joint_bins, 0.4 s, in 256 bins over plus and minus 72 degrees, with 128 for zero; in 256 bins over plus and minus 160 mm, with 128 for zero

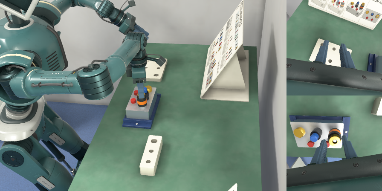R joints 104 31 -101 104 -79 83 72, 434 -93 991, 1 0 -100, 0 -100 0, 37. L joints 75 79 -73 136 -132 63 59, 469 274 1032, 76 -8 -64, -11 -99 0, 28. Torso joints 388. Base. Camera 460 -1264 1799, -1 82 -58, 100 -4 -8

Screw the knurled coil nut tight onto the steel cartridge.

130 131 129 132 126 128 128 86 128 128 128 128 128 128 128 64 128 128 128 128
